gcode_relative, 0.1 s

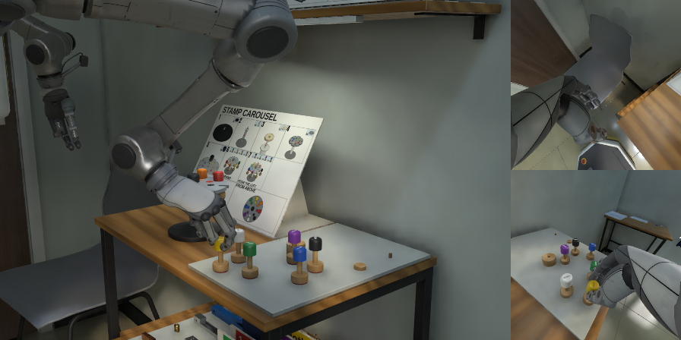R 451 -197 873, 39 4 -92, 23 -97 5, 19, tips 16 32 135, 26 67 136, 7 67 136, -11 43 71. L 392 374 1000, 9 -50 -86, -20 -86 47, 49, tips 13 -18 134, 26 -84 136, 7 -84 136, -11 -43 72. Base. Camera -112 -1048 1238, 59 77 -22, 79 -61 -1

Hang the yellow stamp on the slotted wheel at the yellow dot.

T1 G91 G1 X0.2 Y0.0 Z3.7 A0.1 B0.2 C0.0 S1.9
T1 M100 (thumb) 0.0 2.6 -1.3
T1 M100 (index) -0.3 -1.5 -0.8
T1 M100 (middle) 0.0 -0.9 -0.4
T2 G91 G1 X0.0 Y0.0 Z0.0 A0.0 B0.0 C0.0 S49.0
